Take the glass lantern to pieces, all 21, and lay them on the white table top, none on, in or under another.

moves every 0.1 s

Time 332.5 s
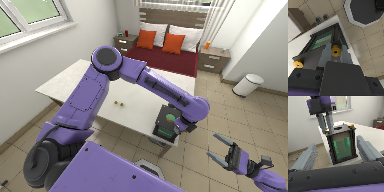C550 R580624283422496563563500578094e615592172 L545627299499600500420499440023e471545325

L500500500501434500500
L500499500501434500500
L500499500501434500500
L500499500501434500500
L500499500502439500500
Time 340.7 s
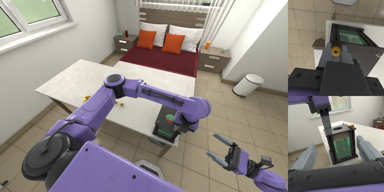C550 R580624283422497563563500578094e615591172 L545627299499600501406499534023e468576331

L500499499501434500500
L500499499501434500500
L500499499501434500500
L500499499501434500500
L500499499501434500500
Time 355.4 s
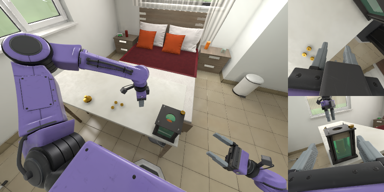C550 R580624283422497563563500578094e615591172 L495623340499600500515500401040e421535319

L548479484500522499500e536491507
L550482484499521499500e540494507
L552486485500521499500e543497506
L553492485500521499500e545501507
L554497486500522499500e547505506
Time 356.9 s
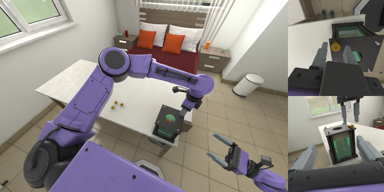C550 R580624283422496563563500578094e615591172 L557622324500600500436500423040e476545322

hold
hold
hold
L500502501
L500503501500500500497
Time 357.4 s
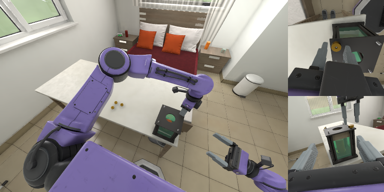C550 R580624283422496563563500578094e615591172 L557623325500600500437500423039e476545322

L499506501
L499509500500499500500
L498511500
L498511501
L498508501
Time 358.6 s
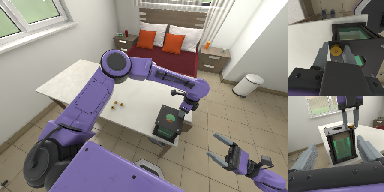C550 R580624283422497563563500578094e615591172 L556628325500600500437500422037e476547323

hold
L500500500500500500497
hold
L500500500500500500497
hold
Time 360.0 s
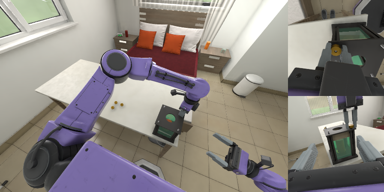C550 R580624283422497563563500578094e615591172 L556628325500600500437500422024e477547323

L500500500500500500497
L500500500500500500497
L500500500500500500497
L500500500500500500497
L500500500500500500497
L500500500500495500497
L500500500500487500497
L500500500500480500497
L500500500500476500497
L500500500500475500497
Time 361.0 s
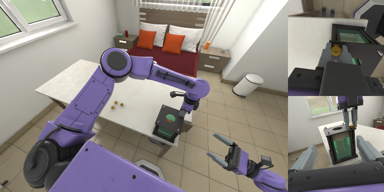C550 R580624283422496563563500578094e615591173 L556628325500600500454500411024e477545321

L500500501500475500500
L500500501500475500497
L500500501500475500500
L500500500500476500500
L500500500500476500497
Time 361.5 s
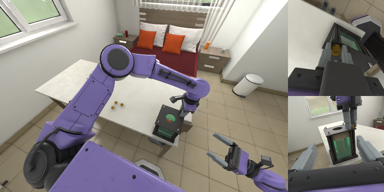C550 R580624283422496563563500578094e615591173 L556628325500600500492500400024e479541318

L500500500500476500497
L500500500500475500500
L500500500500475500497
L500500500500477500497
L500500500500484500497
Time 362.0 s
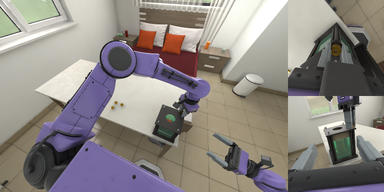C550 R580624283422496563563500578094e615591173 L556628325500600500530500405024e481537314

L500500501500493500497
L500500501500498500497
hold
hold
L500500501500497500500
L500500500500481500500
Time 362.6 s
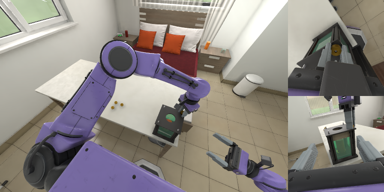C550 R580624283422496563563500578094e615591173 L556628325500600500537499407024e481536314

L500500500500462500500
L500500500500450501497
L500500500500445501497
L500500500500500500497
L500500500500520499497
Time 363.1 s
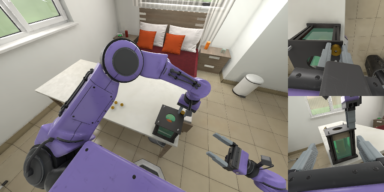C550 R580624283422496563563500578094e615591173 L556628325500600499580500440024e485532308

hold
L500500500500505500497
L500500500500500500497
L500500500500500500515
hold
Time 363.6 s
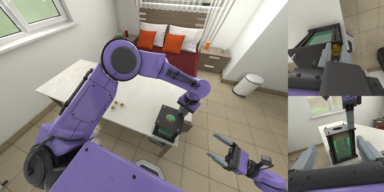C550 R580624283422496563563500578094e615591173 L556628325500600499568499427023e484533309

hold
hold
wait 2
Le492510514
Le486520526
Le482530533
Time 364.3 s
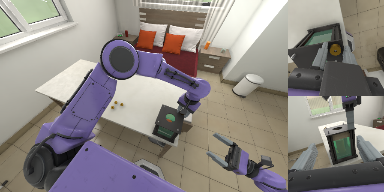C550 R580624283422496563563500578094e615591173 L556628324500600499568499426039e482536313

Le481535532
L500500500e484540529
Le486542525
Le489545521
Le490546517
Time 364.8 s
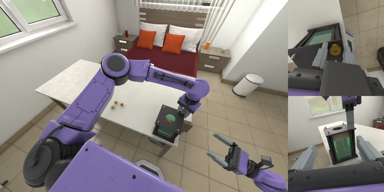C550 R580624283422497563563500578094e615591172 L556628324500600499568499426039e475553326

L499501501
Le496518505
L500500500
hold
hold
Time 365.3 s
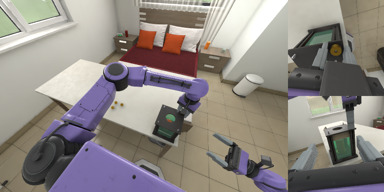C550 R580624283422496563563500578094e615591173 L556628325500600499568499427039e473562328

hold
L500500500500509500500
L500500500500533500500
L500500500500555500500
L500500500500568500500
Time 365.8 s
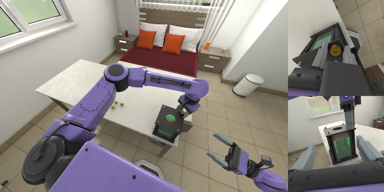C550 R580624283422497563563500578094e615591173 L556628325500600499540499408039e473564329

L500500500500571500500
L500500500500572500500
L500500500500572500500
L500500500500572500500
L500500500500572500500
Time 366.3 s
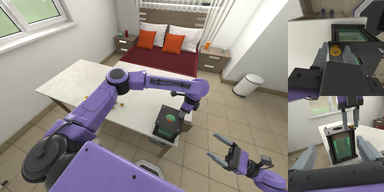C550 R580624283422497563563500578094e615591172 L557628324499600499444499417039e473570329

L499500501500572500500
L500500501500572499500
L500500500500572499500
L500500500500572499500
L499500500501572500500
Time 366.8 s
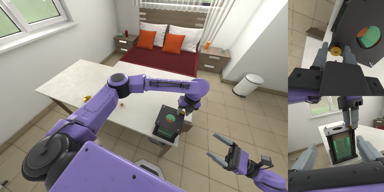C550 R580624283422497563563500578094e615591172 L556628324500600500404500527039e473575329

L500500500501563500500
L500501500500540500500
hold
L500500500500504500500
hold
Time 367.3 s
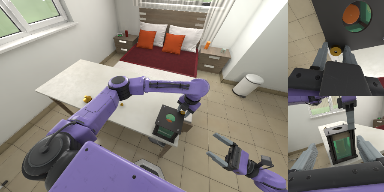C550 R580624283422497563563500578094e615591172 L556628324500600500434500575039e473578329

hold
hold
L499500500500500500497
L499500500500500500497
hold
L500500500500500500497
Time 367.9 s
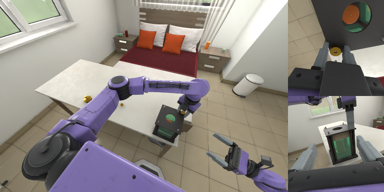C550 R580624283422497563563500578094e615591172 L556628324500600501434499575033e473578329

hold
L500500500500500500497
hold
L500500500500500500497
hold
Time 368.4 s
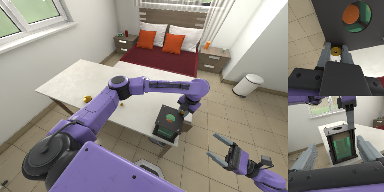C550 R580624283422497563563500578094e615591172 L556628324500600501434499575027e473578329

L500500500500500500497
hold
L500500500500500500497
hold
L500500500500500500497
L500500500500500500497
L500500500500500500497
L500500500500500500497
L500500500500500500497
L500500500500500500497
L500500500500500500497
L500500500500500500497
L500500500500500500497
L500500500500498500497
L500500500500481500497
L500500500500458500500
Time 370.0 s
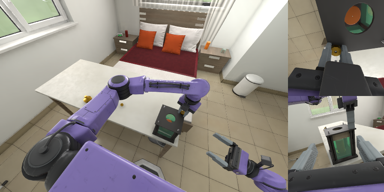C550 R580624283422497563563500578094e615591172 L557628324500600501425499566023e473577329

L500500500500440500500
L499500500500434500500
L499500500500432500500
L500500500500432500500
L500500500500432500500
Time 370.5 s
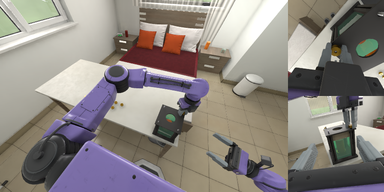C550 R580624283422496563563500578094e615591173 L557628324500600500405500469023e473565329

L500500500500432501500
L500500500500432501500
L500500500500432501500
L500500500500432500500
L500500500500432500500
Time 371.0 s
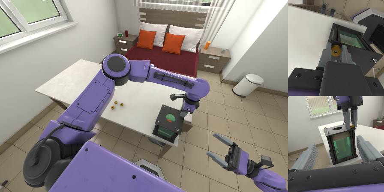C550 R580624283422496563563500578094e615591173 L557628325500600500471499404023e476552325

L500500500500432500500
L500500500500433500500
L500499499500432500500
L500499499500432501500
L500499499500432501500
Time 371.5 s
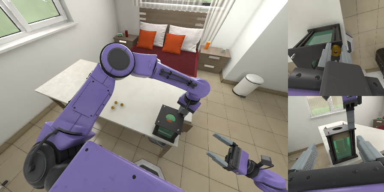C550 R580624283422497563563500578094e615591172 L557628324500600499577499436023e480540317

L500499500500434500500
L500499500500452500500
L500499500500474500500
L500499500500492500497
L500499500500499500497
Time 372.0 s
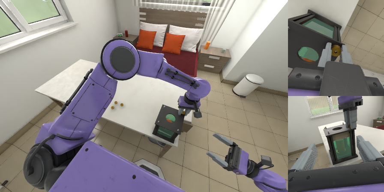C550 R580624283422497563563500578094e615591172 L556628325501600499599499485023e483534310

L500499500501500500497
L500499500501500500497
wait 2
L500499499500500500500
hold
L500499499500500500497
L500499499500500500497
L500499499500500500497
L500499499500500500497
L500499499500500500497
L500499499500500500497
L500498499500500500497
L500498499500500500497
hold
L500497499
hold
L500499499
hold
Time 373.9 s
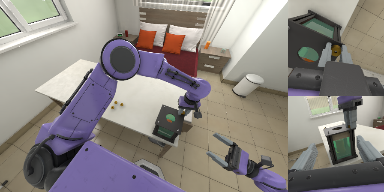C550 R580624283422497563563500578094e615591172 L556628324500600500599500485023e483533310

hold
hold
hold
L500499499500500500497
L500499499500500500497
L500499499500500500497
hold
hold
L500500499500500500497
hold
L500500499500500500497
L500500499500500500497
L500500500
hold
hold
L500500500500500500515
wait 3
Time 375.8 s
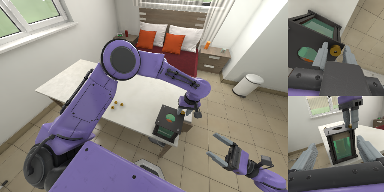C550 R580624283422496563563500578094e615591172 L557628325500600500599500485038e483534310

hold
L500500500500509500500
L500500500500532500500
L499500500500554500500
L499500500500567500500
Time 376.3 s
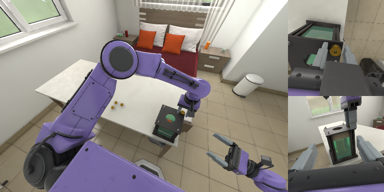C550 R580624283422496563563500578094e615591173 L556628325500600500583500445038e482536313

L499500501500571500500
L500499501500572500500
L500499500500572500500
L500500499500571500500
L500500500500571500500
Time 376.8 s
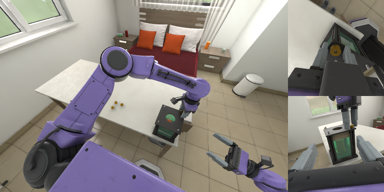C550 R580624283422497563563500578094e615591172 L557628324500600499486499401038e478543320

L500500500500571500500
L499500500500571500500
L499500500500571500500
L500500500500572500500
L500500500500572500500
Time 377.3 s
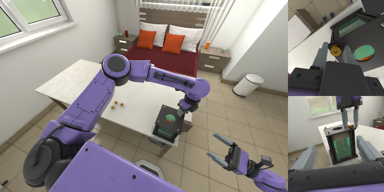C550 R580624283422497563563500578094e615591172 L557628324499600500405499470038e475552325

L500500500500562499500
L500500500500539499500
hold
L500500500500504500500
hold
hold
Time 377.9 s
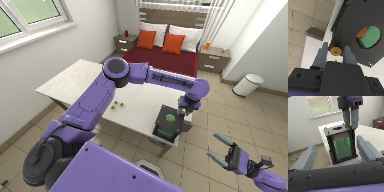C550 R580624283422496563563500578094e615591173 L557628324500600500401500515038e474556327

L499500500500500500497
L499500499
L500500499500500500497
L500500500500500500497
L500500500500500500497
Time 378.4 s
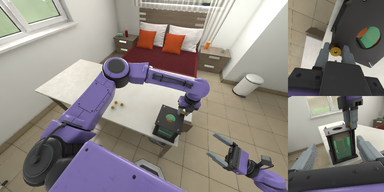C550 R580624283422497563563500578094e615591173 L556628324500600500401500515032e474556326

L500500500500500500497
L500500500500500500497
L500499500500500500497
L500499500500500500497
L500500500500500500497
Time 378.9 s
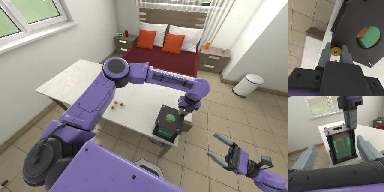C550 R580624283422497563563500578094e615591172 L556628324500600500401500515025e474556326

L500500500500500500497
L500500500500500500497
hold
L500500500500500500497
L500500500500500500497
L500500500500500500497
L500500500500500500497
L500500500500500500497
L500500500500500500497
L500500500500500500497
L500500500500500500497
L500500500500500500497
L500500500500500500497
L500500500500491500497
L500500500500470500497
L500500500500449500500
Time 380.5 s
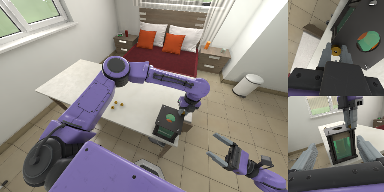C550 R580624283422497563563500578094e615591172 L557628324500600500400500494023e475554326

L500500500500437500500
L500500500500434500500
L500500500500434501500
L500500500500433501500
L500500500500433501500
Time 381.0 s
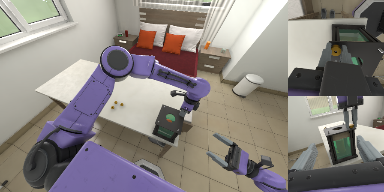C550 R580624283422497563563500578094e615591172 L557628324500600499455499411023e478543320

L500500500500433501500
L500500500500434501500
L500500500500434500500
L500500500500433500500
L499500500500433500500
